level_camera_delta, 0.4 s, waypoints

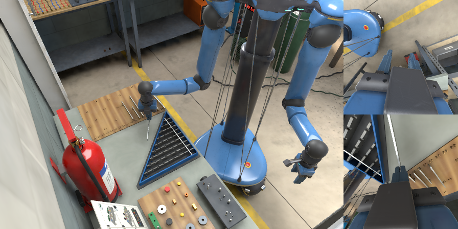R -142 1075 906, 0 100 3, -100 0 2, 3. L 554 1077 546, 0 100 0, -10 0 -100, 46. Base. Camera 1154, -1 76 65, 100 2 0

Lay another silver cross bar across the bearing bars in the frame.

R590500426500455499497 L500500500500500500500 B500500500
